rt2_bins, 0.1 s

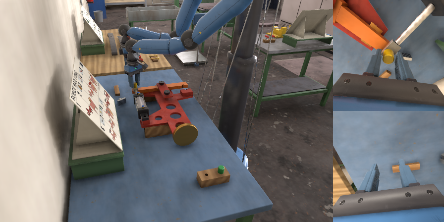R 475 -392 152, 0 0 -100, 14 99 0, 46. L 509 -156 126, 0 0 -100, 94 33 0, 33. Base. Camera 890 1099 765, -36 -77 -54, -91 42 0

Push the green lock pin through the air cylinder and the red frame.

0 128 128 128 128 128 128 130 128 128 128 128 128 128 164 128 128 128
